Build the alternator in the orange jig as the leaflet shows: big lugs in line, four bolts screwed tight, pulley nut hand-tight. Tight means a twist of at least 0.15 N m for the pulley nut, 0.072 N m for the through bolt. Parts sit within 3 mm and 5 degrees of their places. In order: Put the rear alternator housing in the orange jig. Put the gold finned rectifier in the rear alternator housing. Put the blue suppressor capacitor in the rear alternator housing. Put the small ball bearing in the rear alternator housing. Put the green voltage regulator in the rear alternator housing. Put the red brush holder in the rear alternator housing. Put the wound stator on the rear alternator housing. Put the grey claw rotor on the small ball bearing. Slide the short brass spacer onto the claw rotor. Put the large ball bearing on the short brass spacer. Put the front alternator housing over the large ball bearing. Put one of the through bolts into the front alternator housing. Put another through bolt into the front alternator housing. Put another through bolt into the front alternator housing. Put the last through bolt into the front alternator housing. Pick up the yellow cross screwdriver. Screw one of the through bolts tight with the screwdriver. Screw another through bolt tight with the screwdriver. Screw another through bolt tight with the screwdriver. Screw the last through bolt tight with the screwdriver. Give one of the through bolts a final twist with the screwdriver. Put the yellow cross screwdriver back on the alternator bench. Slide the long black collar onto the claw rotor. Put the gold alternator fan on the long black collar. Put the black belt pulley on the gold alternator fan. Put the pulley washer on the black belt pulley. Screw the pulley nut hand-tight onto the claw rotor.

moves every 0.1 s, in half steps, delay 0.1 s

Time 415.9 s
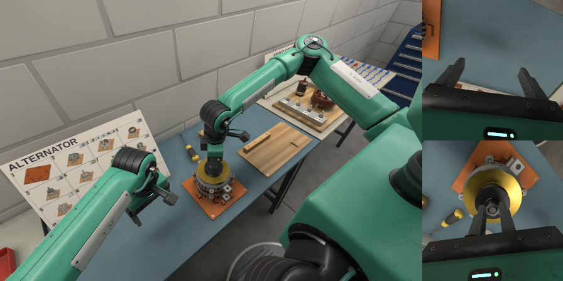C545 R502640360499600501479501402023e578561410 L457642317500600500435500424096e435583228

R506504497497616497500
R506504497499618499500e493470481
R506504497499618499500
R506504497499618499500
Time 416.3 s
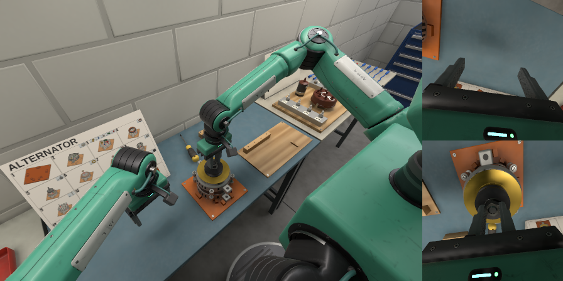C545 R502640360499600500412500453023e577554406 L457642317500600500435500424096e435583228

R506504497500616497500
R506504497499618496500e489466471
R506504497497616497500
R506504497499580499500
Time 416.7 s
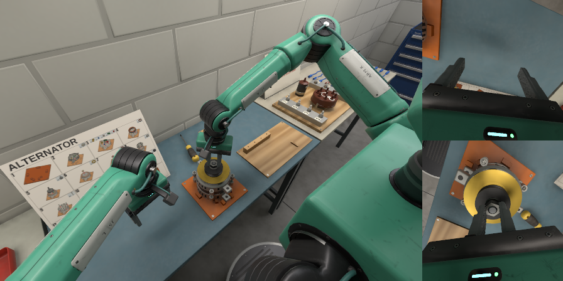C545 R501640360499600500404499526023e577548402 L457642317500600500435500424096e435583228

R506504497500532497500
hold
hold
R503498500500500500500
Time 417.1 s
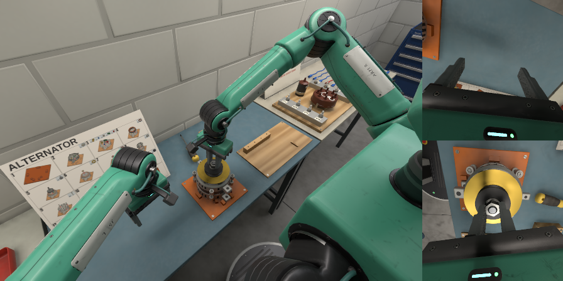C545 R501640360499600500419499559023e576544399 L457642317500600500435500424096e435583228

hold
hold
hold
R504498499500500500513
hold
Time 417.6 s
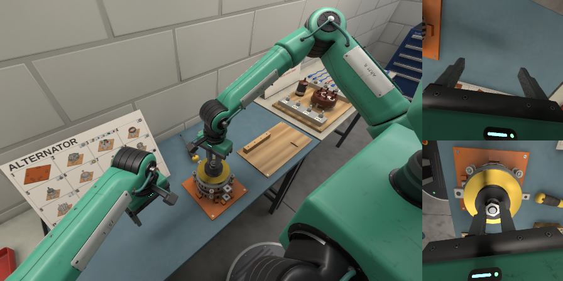C545 R501640360499600500419499559023e577544400 L457642317500600500435500424096e435583228

hold
hold
R503500500500488500500 L504498502503496497500
R504500499500444500500 L513500510510486487500
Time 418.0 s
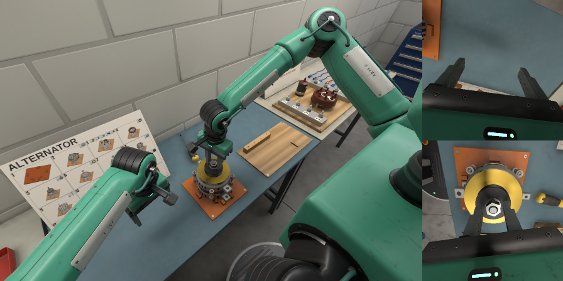C545 R502640360500600500420500559036e577544400 L457642317500600500435500424096e435583228

R504498499500404500500 L524502519517472475497
R504498499500386500500 L529502525521460464500
R503498500500382500500 L532500528524454455500
R503498500501382501500 L532498528522452451500
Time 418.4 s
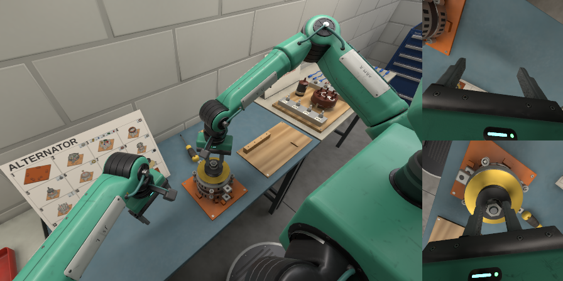C545 R502640360500600500400500504036e577550404 L461642321516598512452518414093e436586223

R504498499500382503500 L532496528519452448497
R504498499499384501500 L532496528515456444500
R503500500500382500500 L533496529513458441500
R501500501501382501500e498526510 L532494528510462438500
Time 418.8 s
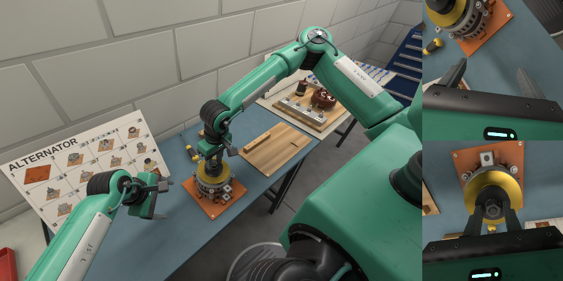C545 R502640359500600500433500426036e578559409 L467642327543583536495541409090e440590215

R503498500501382501500 L532492528507466435497
R503498500500382503500 L531492526504470435500
R503500500499384501500 L531492526501474435500
R503500500500382500500 L531490526499478432500
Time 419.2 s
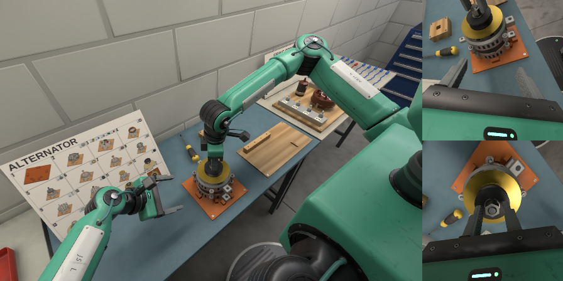C545 R502640360500600500513500401036e578564411 L473641333565555553538537415087e441593213

R503498500501382501500 L529490525497482431497e484508527
R503498500501384501500 L528492523497486433500e482508536
R503498500500384500500 L533494529498490443500e481512543
R503498500500384500500 L553506544499494467500e476516562
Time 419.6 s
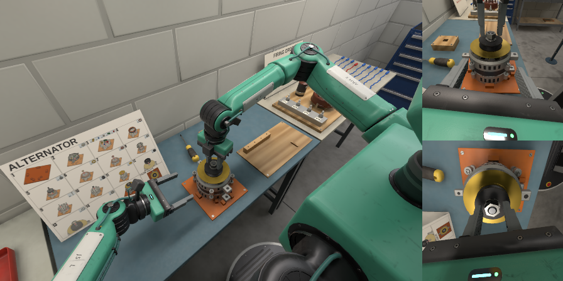C545 R502640360500600500585500447036e578570413 L479639339576520562562510422084e438595218

R503498500500382500500 L568516554e474516572
R503498500500382500500 L563516548e479514565
R503498500501384501500 L542510532e486508546
R503500497501382501500 L521504513e494506523
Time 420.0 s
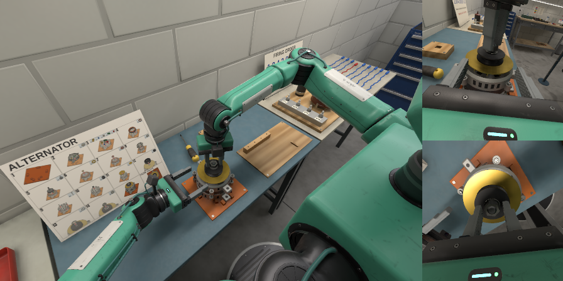C545 R502640360500600500595500530036e578575414 L490642349576509564564500424084e434598231

R503498497500382500500
R501498499500384500500
R503498500500394500464
R503498500500434500500
